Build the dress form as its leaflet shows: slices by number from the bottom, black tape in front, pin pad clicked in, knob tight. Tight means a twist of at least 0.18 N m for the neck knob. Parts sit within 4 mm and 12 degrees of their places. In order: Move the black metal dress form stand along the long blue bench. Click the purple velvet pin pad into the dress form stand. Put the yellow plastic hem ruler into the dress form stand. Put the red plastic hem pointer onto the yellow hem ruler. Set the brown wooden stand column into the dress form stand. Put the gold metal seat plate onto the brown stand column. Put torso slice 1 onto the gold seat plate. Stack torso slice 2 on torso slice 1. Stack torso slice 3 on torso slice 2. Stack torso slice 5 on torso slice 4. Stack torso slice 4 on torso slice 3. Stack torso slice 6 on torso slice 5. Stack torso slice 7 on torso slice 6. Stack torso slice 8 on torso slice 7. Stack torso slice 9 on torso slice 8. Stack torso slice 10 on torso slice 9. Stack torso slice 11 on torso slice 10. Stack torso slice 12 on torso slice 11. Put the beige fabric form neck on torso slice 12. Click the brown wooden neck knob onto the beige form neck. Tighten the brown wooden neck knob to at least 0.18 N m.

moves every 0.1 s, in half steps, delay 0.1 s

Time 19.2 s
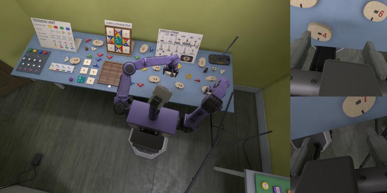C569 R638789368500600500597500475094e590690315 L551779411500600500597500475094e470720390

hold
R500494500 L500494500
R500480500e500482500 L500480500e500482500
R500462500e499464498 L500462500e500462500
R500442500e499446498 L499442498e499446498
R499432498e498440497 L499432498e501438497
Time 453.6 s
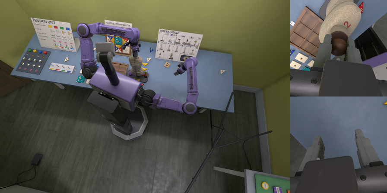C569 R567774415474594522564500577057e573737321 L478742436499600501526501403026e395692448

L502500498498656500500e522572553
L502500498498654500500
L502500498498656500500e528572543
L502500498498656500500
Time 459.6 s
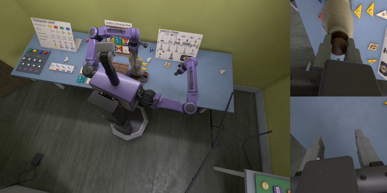C569 R567774415474594522564500577057e573737321 L478743435500600500554500584026e404716462

L500500502500632500500
L500500502500598500500
hold
hold
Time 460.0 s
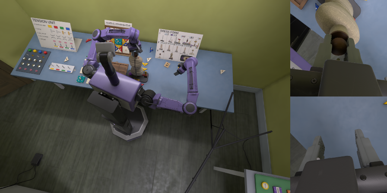C569 R567774415474594522564500577057e573737321 L478743435500600500594500535026e408723464

hold
hold
L502500502500502500500
hold
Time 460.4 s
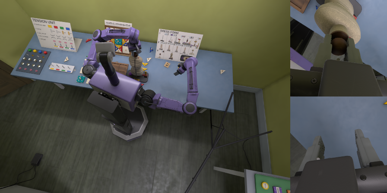C569 R567774415474594522564500577057e573737321 L478743435500600500596500529026e408724464

hold
L502500502500500500526
hold
hold
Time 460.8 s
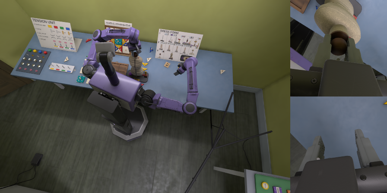C569 R567774415474594522564500577057e573737321 L478743435500600500596500528028e408724464

hold
L498498500500492500500
L498498500500454500500e492490500
L498500500500410500500
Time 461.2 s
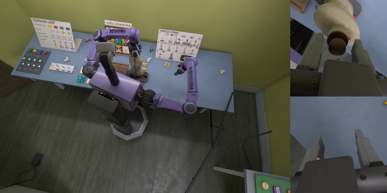C569 R567774415474594522564500577057e573737321 L478743436500600500595500530052e408724464

L500500500500372500500
L500500500500354500500
L500498500500348500500e467436483
L500498500500346500500
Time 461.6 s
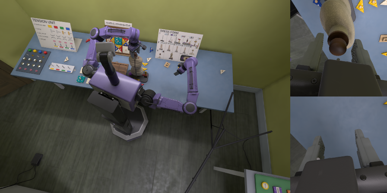C569 R567774415474594522564500577057e573737321 L478743436499600500567501574052e405719463

L500500500500346500500
L500500500502344500500e469434471
L500500500502346498500
L500498500502346498500
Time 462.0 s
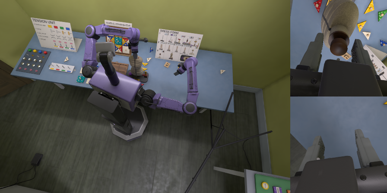C569 R567774415474594522564500577057e573737321 L478743435499600500482500598052e401708459

L500498500500346498500
L500498500500344500500e478434453
L500498500500344500500
L500498500500346500500
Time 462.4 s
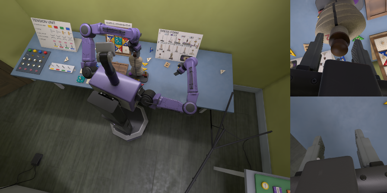C569 R567774415474594522564500577057e573737321 L478743435500600500416500554052e397698453

L500498502500346500500e486440441
L500498502500346500500
L500498500500346500500
L498500500500344500500e495444430
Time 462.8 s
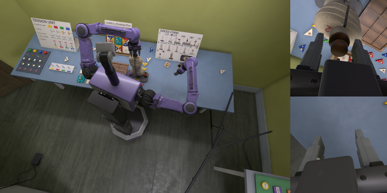C569 R567774415474594522564500577057e573737321 L478743435500600500403500475052e395688444

L500500500502344500500
L498500500502352500500e501458436
L498506502500390500500e502478464
L498512502
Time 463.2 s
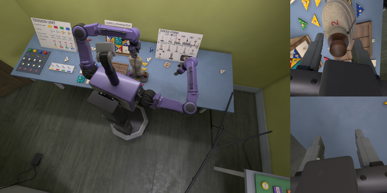C569 R567774415474594522564500577057e573737321 L478743435500600500451500413052e395680433

L500514502
L500510504500492500500e500506510
hold
hold
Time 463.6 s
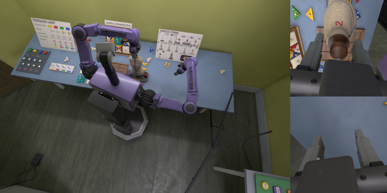C569 R567774415474594522564500577057e573737321 L478745436500600500469500405052e395679432

hold
hold
L498500500
L496498500500500500460
L496498500500500500460
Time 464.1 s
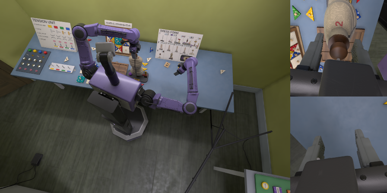C569 R567774415474594522564500577057e573737321 L478745436500600500469500405052e395680433

L498498500500500500460
hold
L498498502500504500500
L498498500500528500500
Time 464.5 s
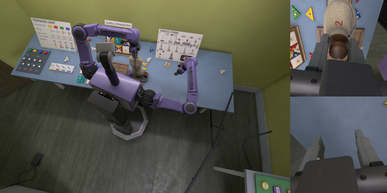C569 R567774415474594522564500577057e573737321 L478745436500600500469500405036e394680433

L498498500500556500500
L498498500500580500500
L498498500500594500500
L500500500500598500500
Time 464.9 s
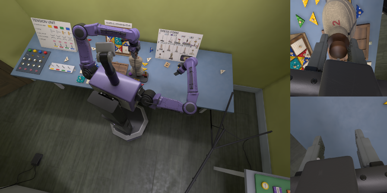C569 R567774415474594522564500577057e573737321 L478744436500600500445500416037e394681435

L500500500500598500500e502540550
L500500500500598500500
L500500500500598500500
L500500500498598500500
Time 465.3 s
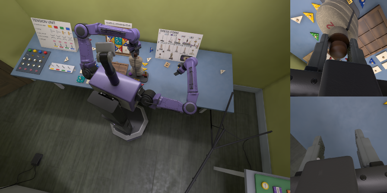C569 R567774415474594522564500577057e573737321 L478744436500600500415500448037e394687442

L500502500500598500500
L500502498500598500500e506542540
L498502500500596500500
L498502500500596500500
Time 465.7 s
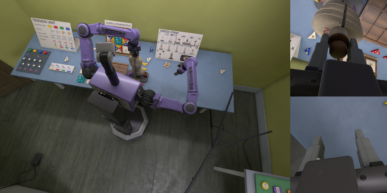C569 R567774415474594522564500577057e573737321 L478744436500600500400500503036e395692448

L498502500500598500500
L498502500500600500500e513544535
L498500500500598500500
L498500500500598500500
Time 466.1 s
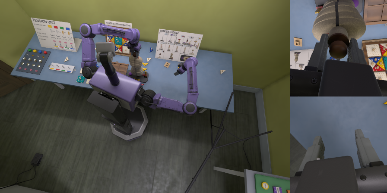C569 R567774415474594522564500577057e573737321 L478744436500600500414500551037e396698453

L498502500500598500500
L498502500498596500500e517548527
L498502500500596500500
L500502500500598500500
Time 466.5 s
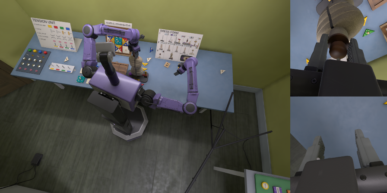C569 R567774415474594522564500577057e573737321 L477744436500600500449500586037e398704457

L500502502500594500500
L500502500500570500500
hold
hold
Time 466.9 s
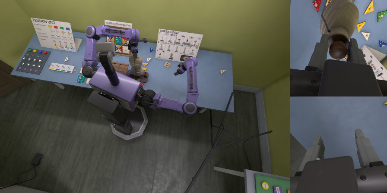C569 R567774415474594522564500577057e573737321 L478744436500600500493500600036e400711461

hold
hold
hold
L500500500500544500500e512524508
L500500500500582500500
